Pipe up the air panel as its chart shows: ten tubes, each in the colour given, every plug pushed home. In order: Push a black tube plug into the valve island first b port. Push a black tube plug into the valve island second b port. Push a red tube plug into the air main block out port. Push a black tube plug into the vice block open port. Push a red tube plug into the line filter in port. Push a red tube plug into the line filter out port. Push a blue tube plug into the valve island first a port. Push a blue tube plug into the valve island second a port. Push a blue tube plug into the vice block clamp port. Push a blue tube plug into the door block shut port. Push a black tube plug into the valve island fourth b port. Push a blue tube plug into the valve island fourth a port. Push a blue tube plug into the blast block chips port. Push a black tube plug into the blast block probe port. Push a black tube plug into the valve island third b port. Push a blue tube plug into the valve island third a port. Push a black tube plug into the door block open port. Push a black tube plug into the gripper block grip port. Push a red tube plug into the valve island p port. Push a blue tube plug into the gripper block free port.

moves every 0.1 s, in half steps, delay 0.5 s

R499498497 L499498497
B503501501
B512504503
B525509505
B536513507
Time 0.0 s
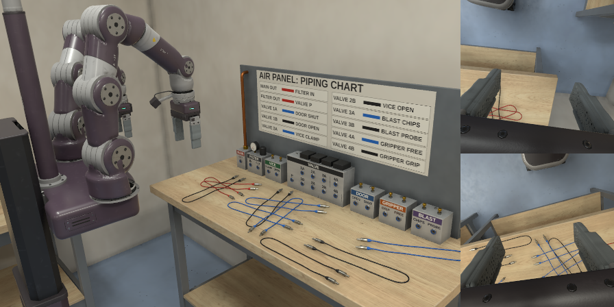C519 R462600569500600499443501582094e423507523 L383621679500600501444500583094e371516630

R511504512 B546517510
B554520512
B559522513
B561522513
B561522513
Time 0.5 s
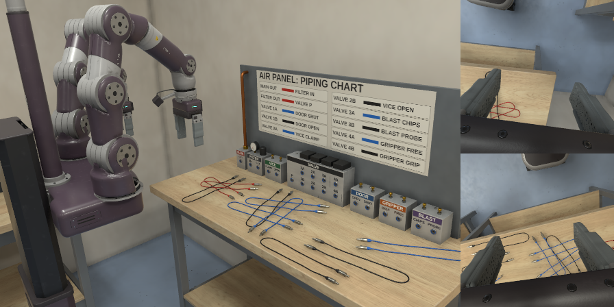C519 R465599574501600500442500582094e426507527 L385620684501600501443499582094e374516634

B558521513
B552519511
B544516509
B534512507
B522508505
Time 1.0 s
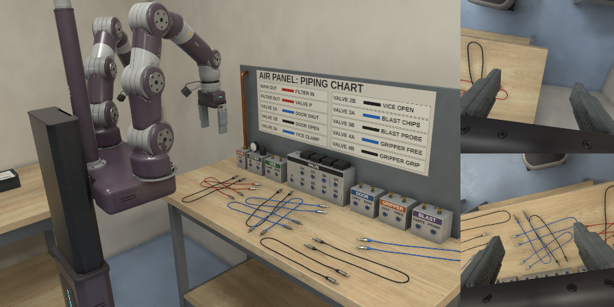C519 R483600606500600499439501579094e444507554 L398621712500600501439500579094e387516659

B510504503
hold
L498496493
hold
hold
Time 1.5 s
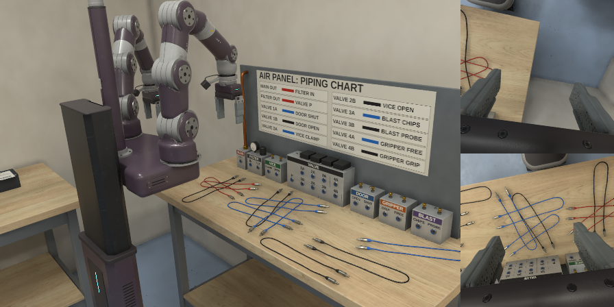C519 R495600631500600499436501577094e459507579 L407621734500600500436500577094e399516681

hold
hold
hold
hold
hold
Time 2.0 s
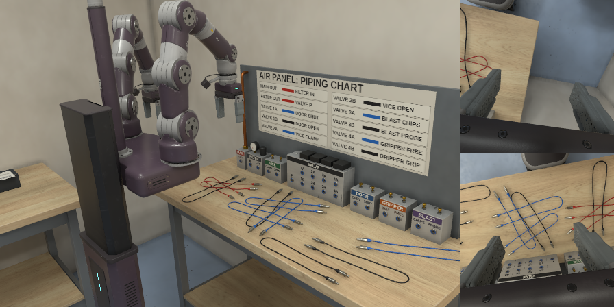C519 R495600630500600499436501577094e461507581 L406620733500600501436500577094e399516683

hold
R501502498 L501502498
R501514498e500516500 L501514498e500514500
R499530497e500532500 L499530497e500532500
R499544497e500542500 L499544497e499544502
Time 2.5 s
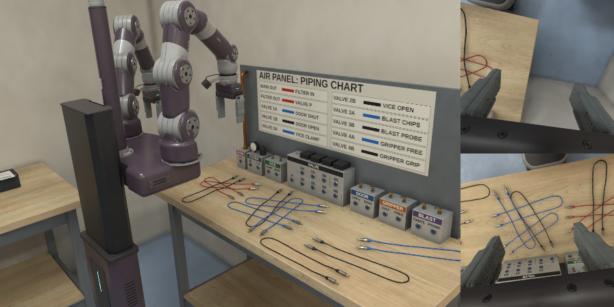C519 R495600631500600499436501577094e461507582 L406621734500600501436500577094e400516684

R499550497e503544503 L501548498e501546504
R501550496e503544503 L501548496e501546504
R501542496e500542500 L499542497e500542500
R499540496e500542500 L499538497e501542498
R499534497e497542497 L499534497e499540496
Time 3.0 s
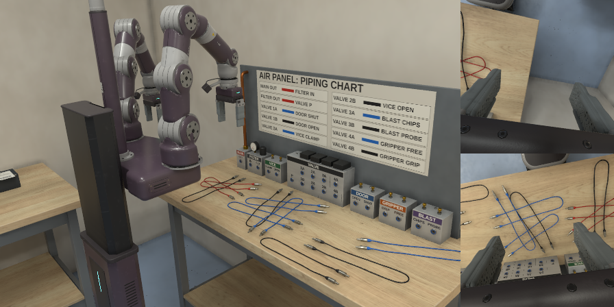C519 R495604631500600499436501577094e461510582 L406625734500600501436500577094e400520684

R499524497e496538494 L501524496e499534491
hold
hold
hold
hold
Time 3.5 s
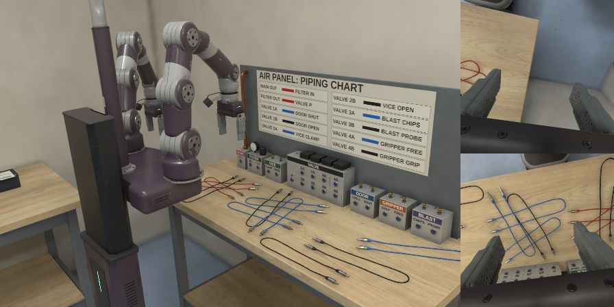C519 R495617631500600499436501577094e461521582 L406638734500600500436500577094e400531685

hold
R518518508503498499460 L499498497
R538540520505496497460
R559560534506494496460
R574574545507490492473
R581582549510486489500
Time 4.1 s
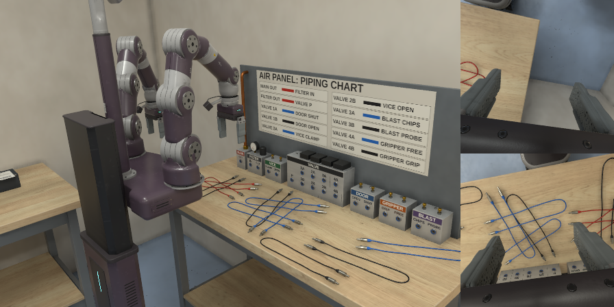C519 R495619631500600499436501577094e461526582 L407640734500600501436500577094e400536683

R581584549513486487500
R581584547515484486500
R581584547515484486500
R581582547515484486500
R583582550515484486500
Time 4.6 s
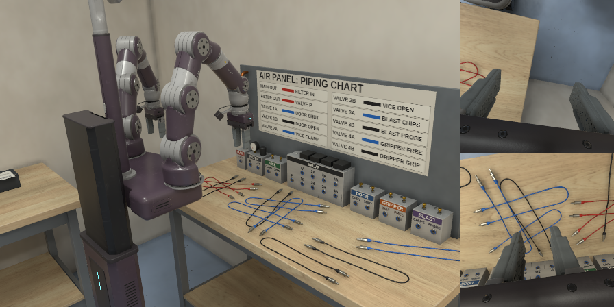C519 R506631638503600503432500573032e471530593 L406640734500600501436500577094e400536683

R585584550517484487500
R583584548516484488500
R575582541514488490500
R564578537511490491500
R545562525509494492500 L499498497
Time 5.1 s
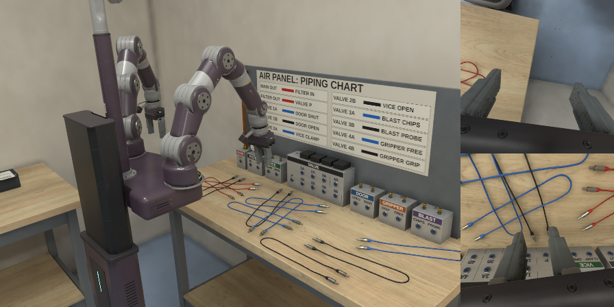C519 R528654651511598514422499563032e489545609 L406640734500600501436500577094e399536683

R524544512506496496500
R510522503
R502506501
hold
hold
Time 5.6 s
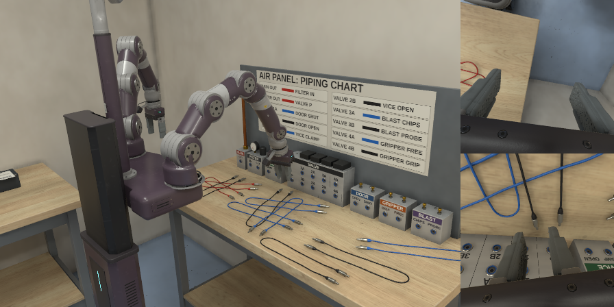C519 R548676664516595527415499552032e505567618 L407640734500600501436500577094e399536683

hold
hold
R499498496
R499496496
hold
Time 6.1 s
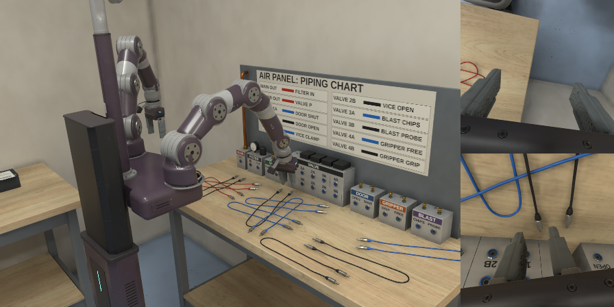C519 R551682666517594529414500551032e507574619 L406640734500600501436500577094e399536683

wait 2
R502520507
R505542516
R507554519
R509552518501502498500
R505538510
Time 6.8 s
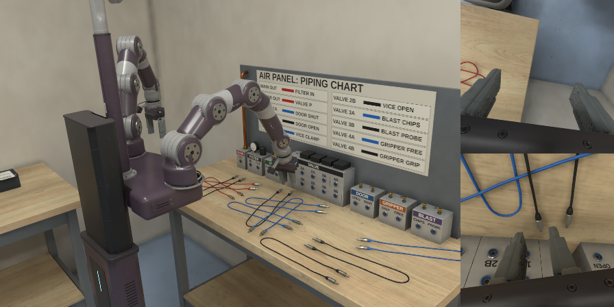C519 R551682665517594530414500551032e507573619 L406640734500600501436500577094e399536683

R501524504
R498510499
hold
R501500498
hold
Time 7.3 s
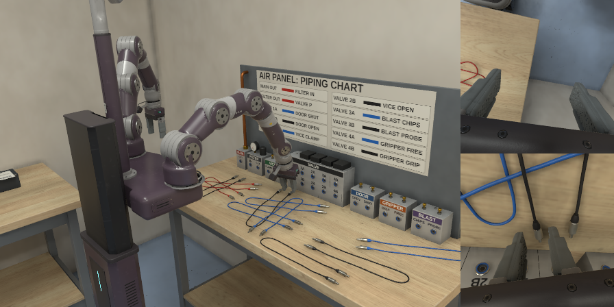C519 R553692669517594529414500551032e509583623 L407640734500600501436500577094e399536683

hold
R499500497
R499502497
R499504497
R499504497
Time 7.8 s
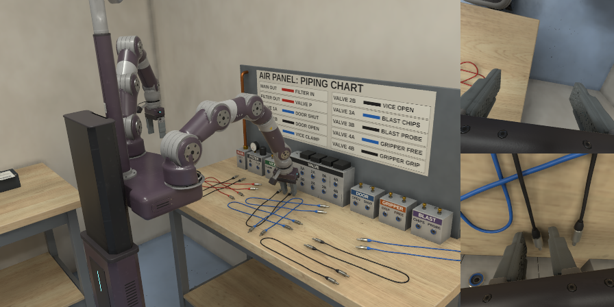C519 R553696670518594529414500551032e510587624 L406640734500600501436500577094e399536683

R499498497
hold
hold
hold
hold
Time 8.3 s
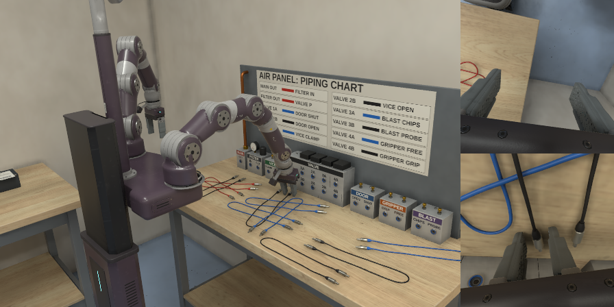C519 R553697670518594529414501551032e510587624 L406640734500600501436500577094e399536683

hold
R499498496500500500468
R497498495
R497498495
hold
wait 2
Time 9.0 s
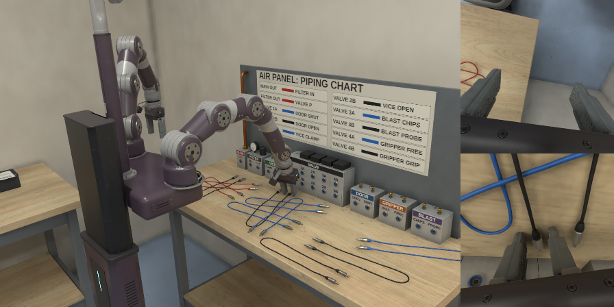C519 R553697670518594529414500551032e510587624 L406640734500600501436500577094e399536683

hold
hold
R499482497
R499466496502502501500
R501462496502514501500
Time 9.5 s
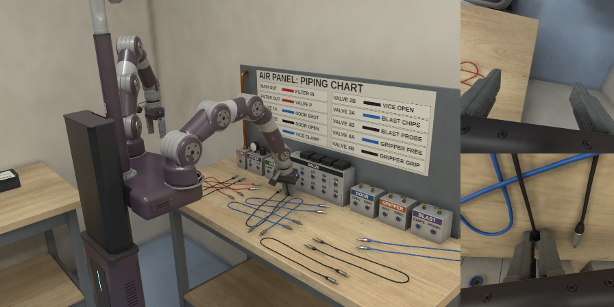C519 R552697670518594529414500551012e510587624 L407640734500600501436500577094e399536683

R504472495502528501500
R506476494503540499500
R509476490503544497500
R512480489503532499500
R514488490503518499500
R516502495500508500500
